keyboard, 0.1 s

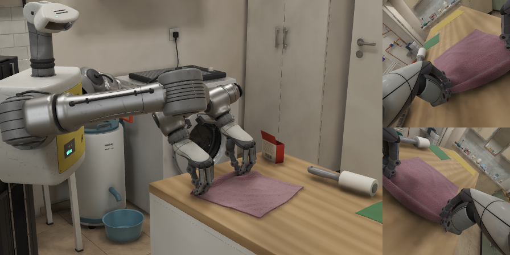R 26 602 1409, 0 100 0, 78 0 -63, 0, tips 18 45 132, 27 59 135, 6 60 134, -11 56 131. L 152 602 1562, 0 100 0, -82 0 57, 0, tips 18 -48 131, 28 -62 135, 7 -61 135, -11 -58 131. Camera 623, 0 28 96, 100 0 0

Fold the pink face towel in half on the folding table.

R> d2 r8 s2 thumb -1 -3 3 index 1 1 2 L> d2 r8 s1 thumb -1 3 2 index 0 -1 2 middle 0 1 1
